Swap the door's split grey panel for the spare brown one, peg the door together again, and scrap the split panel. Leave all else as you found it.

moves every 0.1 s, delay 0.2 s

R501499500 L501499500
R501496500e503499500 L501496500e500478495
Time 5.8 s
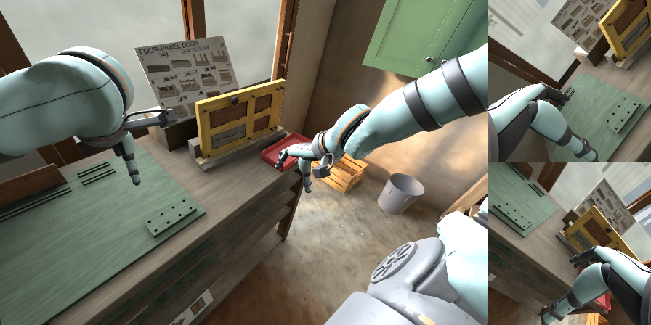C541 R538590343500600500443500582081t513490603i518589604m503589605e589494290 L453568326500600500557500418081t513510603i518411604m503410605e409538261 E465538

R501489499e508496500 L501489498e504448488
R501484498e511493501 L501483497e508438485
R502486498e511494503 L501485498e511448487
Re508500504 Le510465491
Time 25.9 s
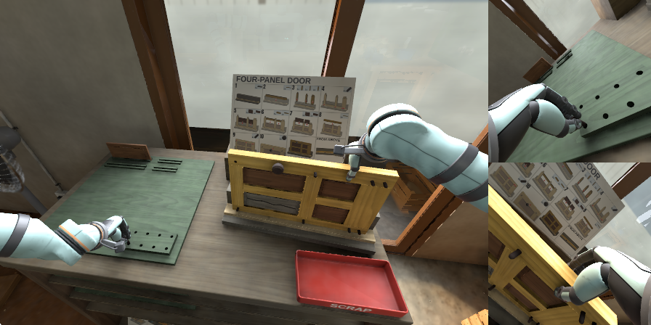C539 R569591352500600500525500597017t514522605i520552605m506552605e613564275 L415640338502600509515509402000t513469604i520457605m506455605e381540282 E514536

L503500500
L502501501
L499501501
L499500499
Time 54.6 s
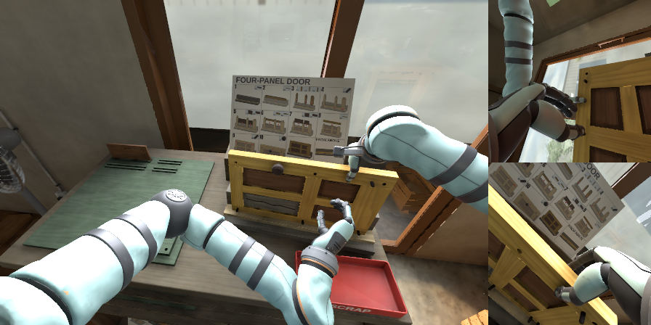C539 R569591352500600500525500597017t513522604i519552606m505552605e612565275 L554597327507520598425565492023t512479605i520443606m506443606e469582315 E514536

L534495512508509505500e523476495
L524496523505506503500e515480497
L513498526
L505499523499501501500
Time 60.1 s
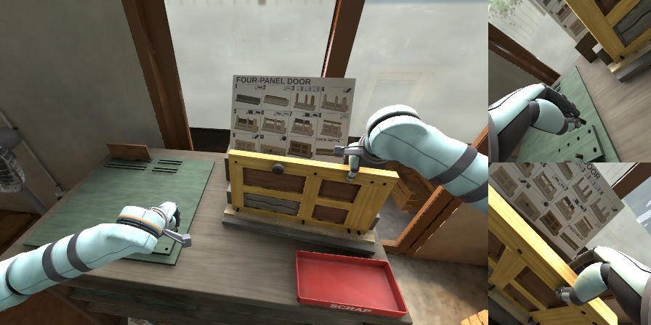C539 R569591352500600500525500597017t513522604i519552606m505552605e613565275 L453623334496599510508510401001t513467605i520453606m506453605e391594279 E514536

Rt500517495i500491497 L488526498
L496518499
L500508499
L501501498500500500500
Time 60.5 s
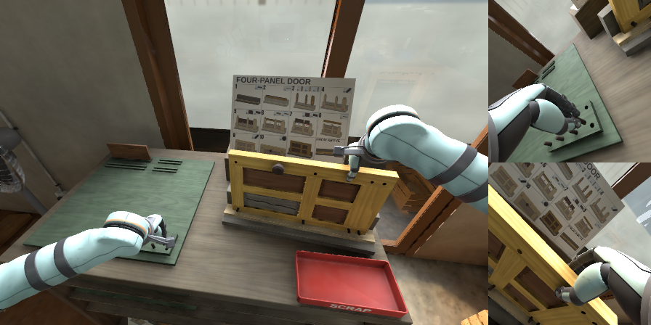C539 R569591352500600500525500597017t513522604i520551606m505552605e613565275 L444635334500600500515500401001t513467605i520453606m506453605e384591270 E514536

hold
L500498499
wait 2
L502498499
hold
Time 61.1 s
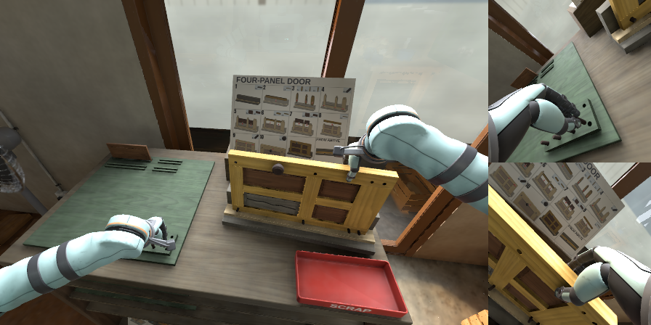C539 R569591352500600500525500597017t513522604i521551606m505552605e613565275 L444637333500600500515500401001t513467605i520453606m506453605e385592269 E514536

L501498499
hold
Rt502517495m500492496
hold
L500502499
L500507499501500500500
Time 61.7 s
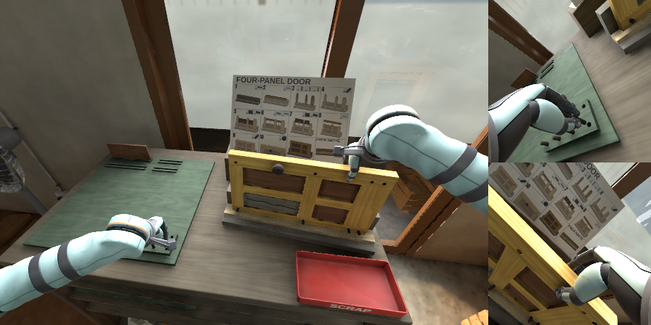C539 R569591352500600500525500597017t513522604i521551606m505552605e613565275 L445637333500600500515500401001t513467605i520453606m506453605e385593269 E514536

L500507499
L500504500
L499502500
L498501498
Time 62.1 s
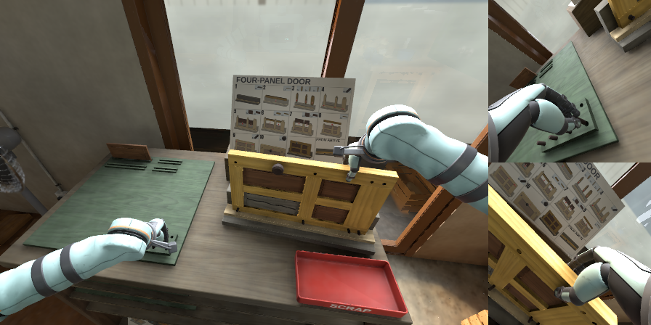C539 R569591352500600500525500597017t513522604i521551606m506551605e613565275 L445639333500600501515501401001t513467605i520453606m506453605e385594269 E514536

L499500497
L501499497
L503499498
L503499499
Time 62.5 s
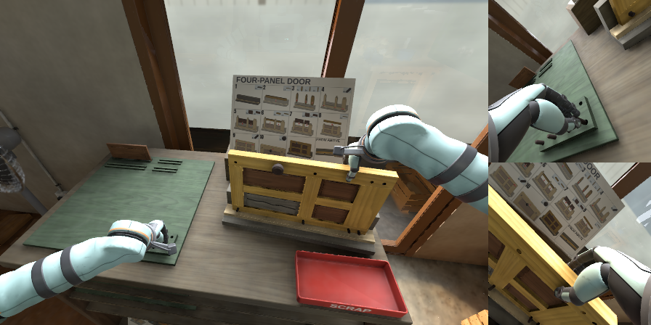C539 R569591352500600500525500597017t513522604i521551606m506551605e613565275 L444640333500600501515501401001t513467605i520453606m506453605e385594268 E514536

L501499501
L499500501
L499501500
L499501498
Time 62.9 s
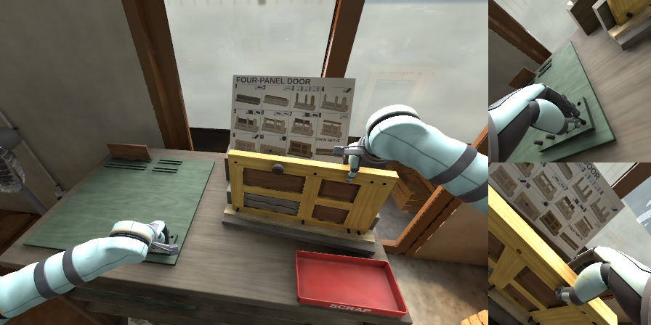C539 R569591352500600500525500597017t513522604i521551606m506551605e613565275 L445641333500600501515501401001t513467605i520453606m506453605e386595268 E514536

L500502498
L500503499
L500503499
L500502499
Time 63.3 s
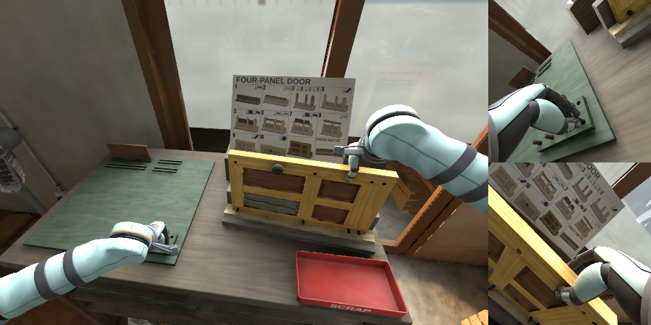C539 R569591352500600500525500597017t513522604i521551606m506551605e613565275 L444642333500600501515501401001t513467605i520453606m506453605e386595268 E514536

hold
hold
hold
Lt500498500m500501500
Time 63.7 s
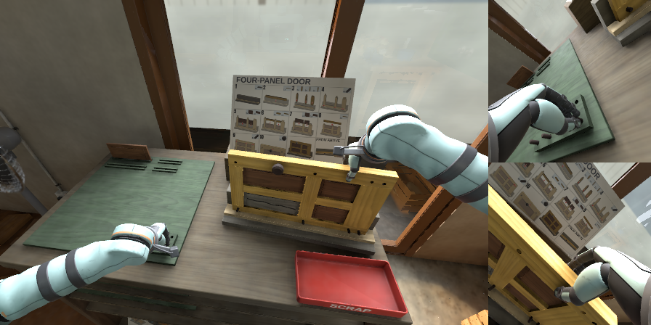C539 R569591352500600500525500597017t513522604i521551606m506551605e613565275 L444643334500600501515501401001t513467605i520453606m506453605e386596267 E514536

Lt500499500i500501500m500501500
Lt500501500i500499500m500499500
Lt500502500i500498500m500498500
Rt503517495i498491496m499493497 Lt500502500i500497500m500497500
L501497499t500503500i500497500m500497500
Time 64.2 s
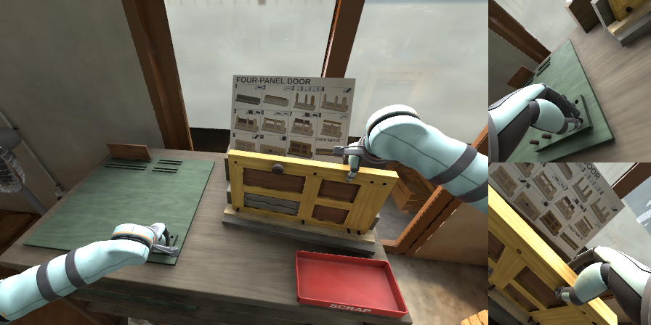C539 R569591352500600500525500597017t513522604i521551606m506551605e613565275 L444643334500600501515501401002t513468605i520453606m506453606e386596267 E514536

L502487499t500508500i500493500m500493500
L505475500500501500500t500512500i500488500m500488500
L515464502500503500500t500516500i500485500m500485500
L528458504500505500500t500513499i500488499m500488499e512497531
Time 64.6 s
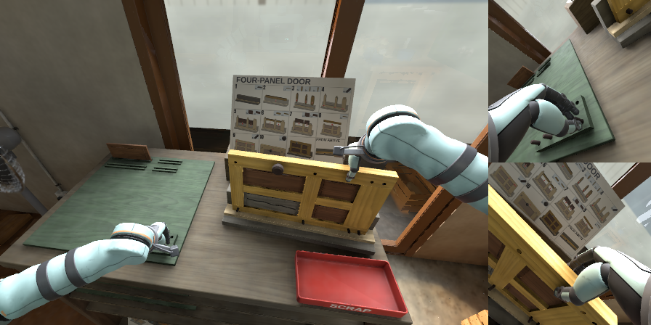C539 R569591352500600500525500597017t514522605i520551605m506551605e613565275 L445641333500600501515501401011t512472605i520448606m506449606e386595268 E514536

L538456507500506500500e522499542
L544456508499507500500i500497500
L546456508499508500500m499499500
L547455508500509500500
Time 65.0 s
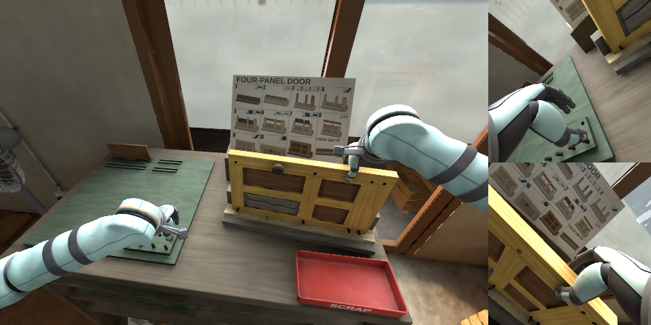C539 R569591352500600500525500597017t514522605i520551605m505551605e613565275 L456624336500600501509501400041t512487604i520433605m506434605e391594280 E514536

L547455509500509500500
L546456509500508500500
L546457512500508499500
L545459517499508499500
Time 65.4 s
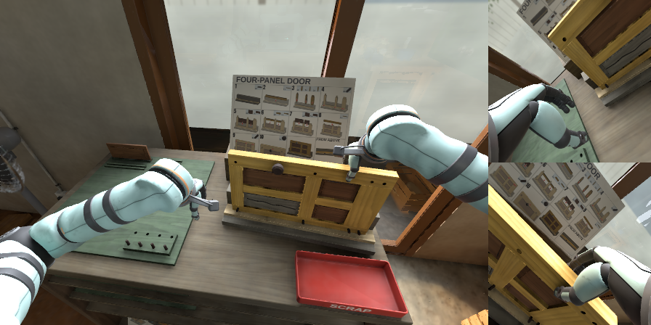C539 R569591352500600500525500597017t514522605i520551605m505551605e613565275 L476605340499600500496500400043t512488604i520432606m505433605e407588302 E514536

L544462524500507499500e547481526
L542464530500506499500e549488519
L538469532500506499500
L533475532501505499500
